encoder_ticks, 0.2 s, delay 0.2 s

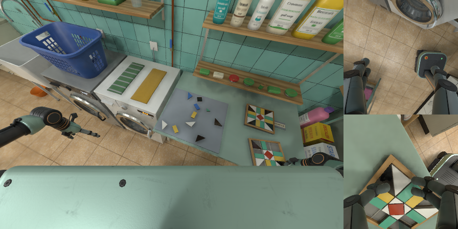R joints -44 69 69 91 -42 -157, 185 -670 36, 0 0 -100, -59 80 0, 39, tips 0 -29 130, 12 28 131, -12 27 131. L joints -29 79 103 73 -64 104, 345 511 157, 0 0 -100, 0 -100 0, 126, tips 0 75 145, 12 -74 147, -12 -74 147. Torso joints 856. Base. Camera 118 0 801, 50 0 -87, 0 -100 0
1550,2836,2831,3085,1567,266,39,0,-29,130,12,28,131,-12,27,131,1714,2952,3220,2877,1322,3234,126,0,75,145,12,-74,147,-12,-74,147,856,0,0,2048

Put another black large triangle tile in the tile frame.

1509,2871,2850,3128,1590,271,39,0,-29,130,12,27,131,-12,26,131,1713,2953,3220,2877,1323,3234,126,0,75,145,12,-74,147,-12,-74,147,856,0,0,2048
